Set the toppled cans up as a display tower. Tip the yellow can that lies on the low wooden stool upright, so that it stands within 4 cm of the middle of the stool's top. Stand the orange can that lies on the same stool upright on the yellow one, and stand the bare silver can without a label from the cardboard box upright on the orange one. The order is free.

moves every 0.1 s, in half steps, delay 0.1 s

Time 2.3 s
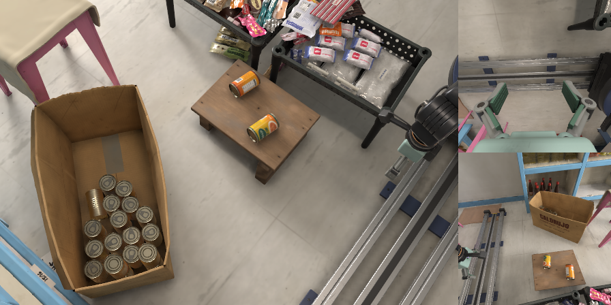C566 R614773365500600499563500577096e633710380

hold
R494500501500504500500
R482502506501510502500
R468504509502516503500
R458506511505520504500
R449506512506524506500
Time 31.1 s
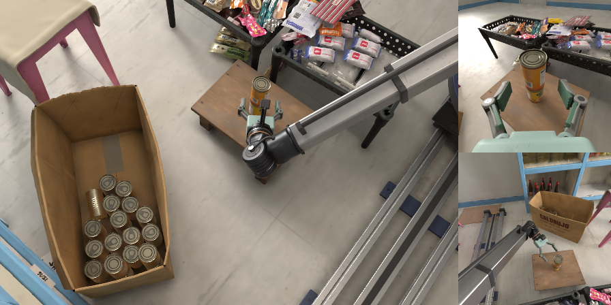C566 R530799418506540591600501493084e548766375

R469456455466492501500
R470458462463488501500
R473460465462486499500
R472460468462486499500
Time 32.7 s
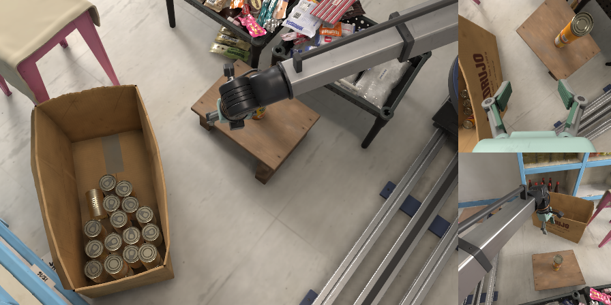C566 R507773393494596527598500521084e534714386

R458474483470490492500
R465478488473492493500
R472482491478492494500
R480486493484496496500
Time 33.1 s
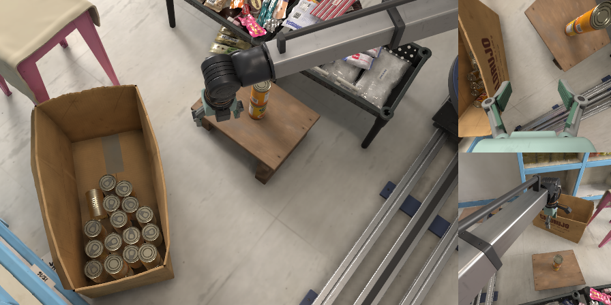C566 R500768391497600508596500526084e525708393

R486492496489496497500
hold
hold
R499500498
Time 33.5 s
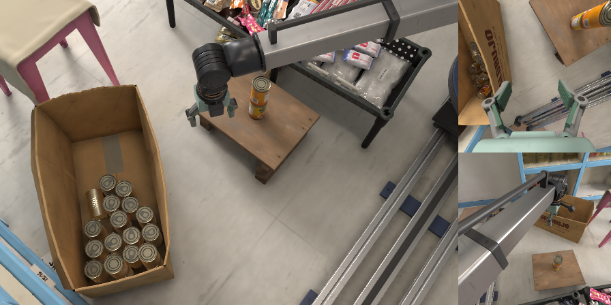C566 R497766390499600500596501529084e521706396

hold
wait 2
R501500502
hold
R502500503 B500501500
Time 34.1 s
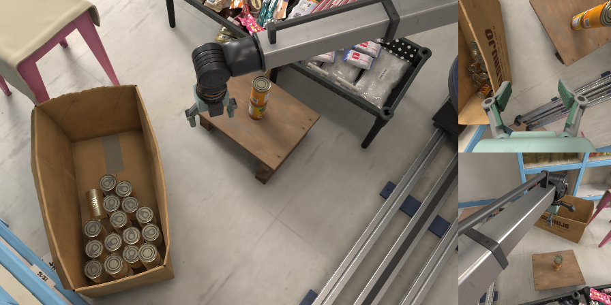C566 R497766390499600499596501529084e521706396

B500502500
R504502502
R505500504 B500502500
R506500506 B500503500
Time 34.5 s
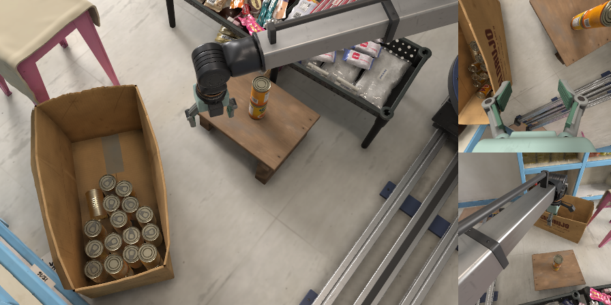C566 R497766390499600499596501529084e521706396

R504500507 B500503500
R503500505 B500503500
R506500506 B500504500
R506500506 B500504500
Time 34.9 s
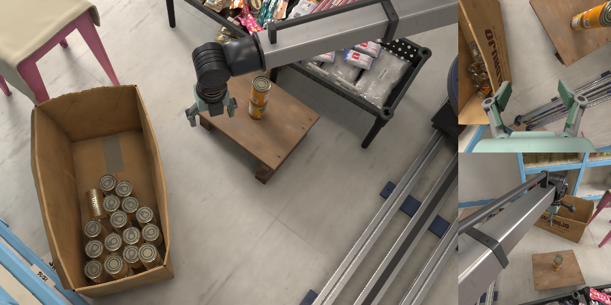C566 R497766390499600499596501529084e521706396

R507500508 B500504500
R508500509 B500504500
R508500509 B500505500
R508500509 B500506500
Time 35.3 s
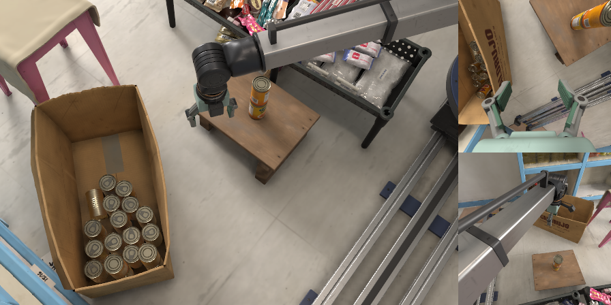C566 R497766390499600499596501529084e521706396

R509500511 B500506500
R510500513 B500506500
R510500513 B500506500
R510500513 B500507500
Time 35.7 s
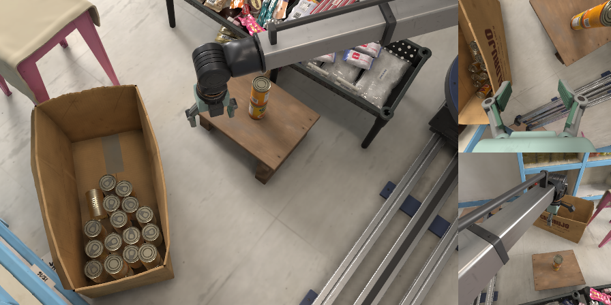C566 R497766390499600499596501529084e521706396

R510500513 B500508500
R511500514 B500508500
R512500516 B500508500
R512500516 B500508500
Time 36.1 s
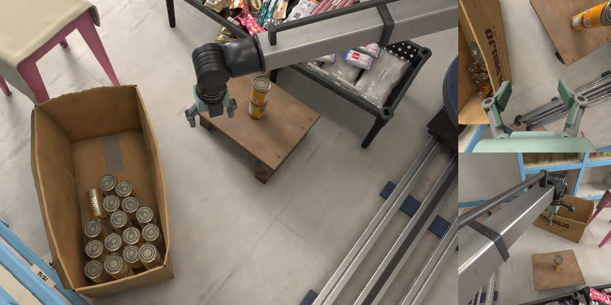C566 R497766390499600499596501529084e521706395

R512500516 B500508500
R512500516 B500509500
R515500517 B500509500
R515502517 B500510500
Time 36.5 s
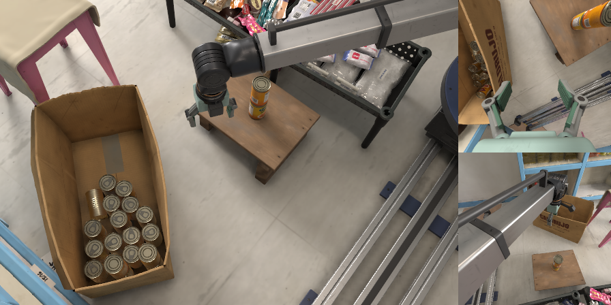C566 R496766390499600499596501529084e521706395

R516500519 B500510500
R516500519 B500510500
R517500520 B500510500
R517500520 B500510500
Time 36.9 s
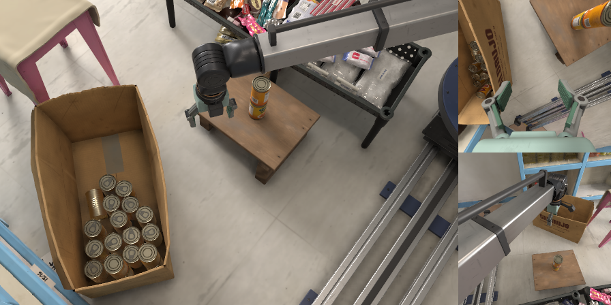C566 R497766390499600499596501529084e521706395

R515500521 B500511500
R516500523 B500512500
R518500522 B500512500
R519500524 B500512500
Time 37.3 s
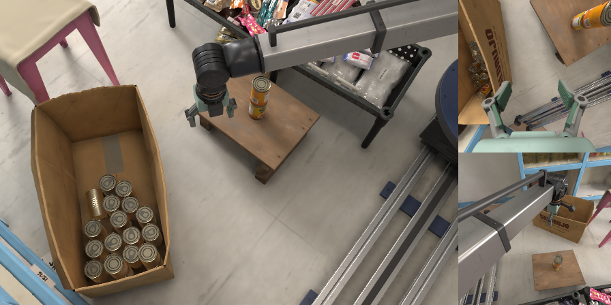C566 R496766390499600499596501529084e521706395

R518500522 B500512500
R519500524 B500512500
R519500524 B500513500
R521500525 B500513500
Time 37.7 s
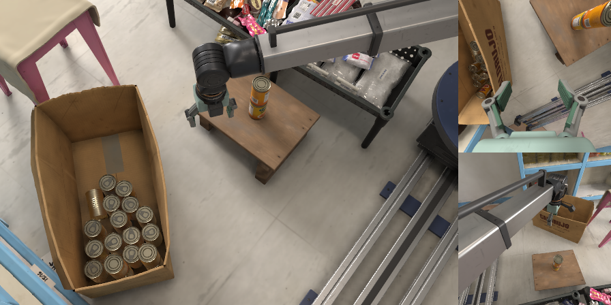C566 R497766390499600499596501529084e521706395

R520500526 B500513500
R520500526 B500513500
R520500526 B500514500
R521500527 B500515500
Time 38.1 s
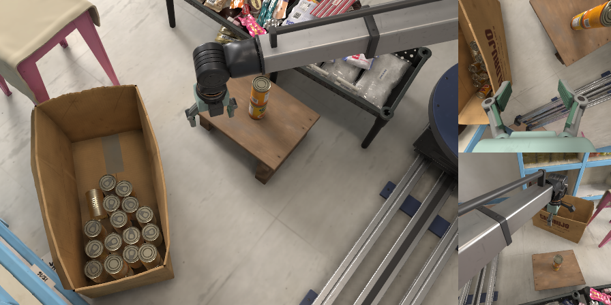C566 R497766390499600499596501529084e521706394

R523500528 B500515500
R523500528 B500514500
R523500528 B500514500
R521500527 B500515500
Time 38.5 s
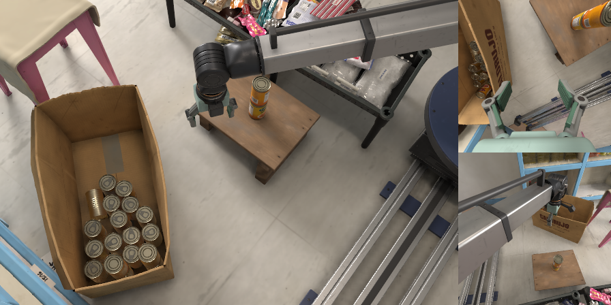C566 R497766390499600499596501529084e522706394

R522500529 B500516500
R523500531 B500516500
R524500530 B500515500
R524500530 B500516500
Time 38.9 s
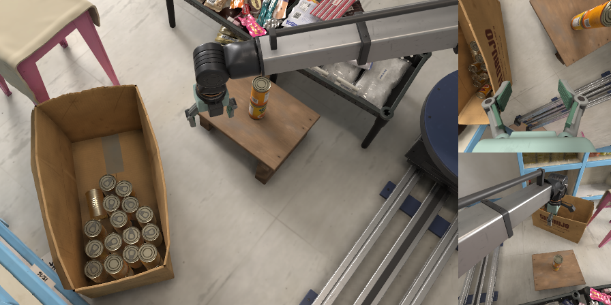C566 R497766390499600499596501529084e521706393

R524500530 B500516500
R523500531 B500516500
R524500532 B500516500
R525500531 B500517500
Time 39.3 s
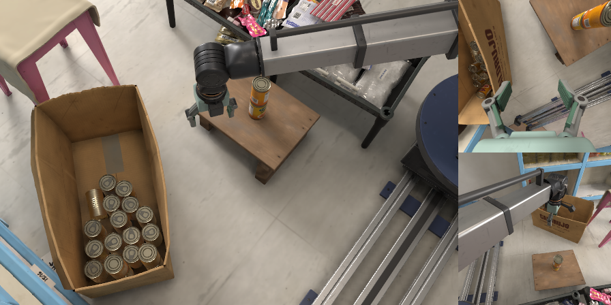C566 R497766390499600499596501529084e522706393

R526500533 B500517500
R525500531 B500517500
R526500533 B499517500
R526500533 B499518500
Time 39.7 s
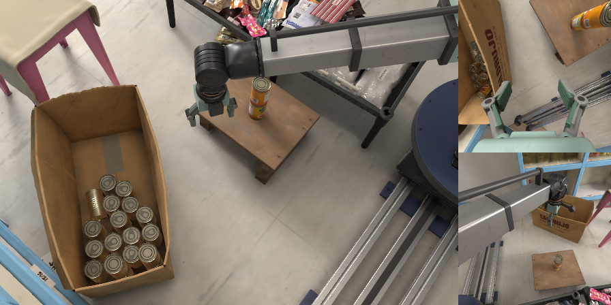C566 R497766390499600499596501529084e522706392

R526500533 B500518500
R526500533 B501518500
R526500533 B500517500
R527500535 B500517500
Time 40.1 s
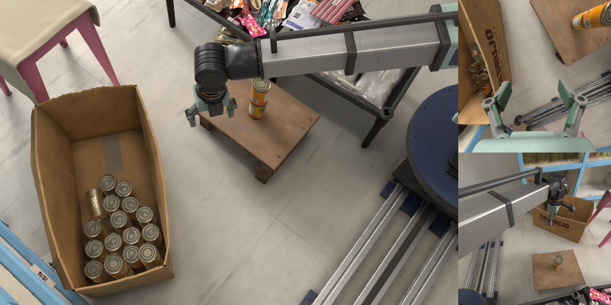C566 R496766390499600499596501529084e522706391

R527500535 B500518500
R527502535 B500519500
R529500534 B500519500
R527500535 B500518500
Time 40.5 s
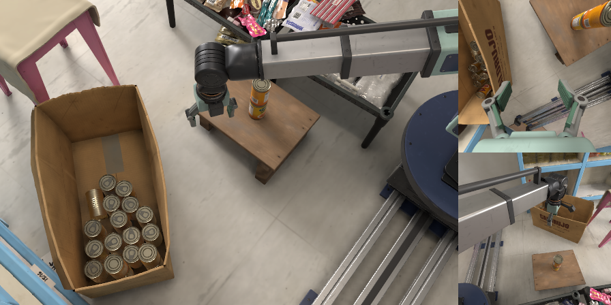C566 R497766390499600499596501529084e522705391

R527500535 B500518500
R527500535 B500518500
R527500535 B500519500
R529498537 B500519500
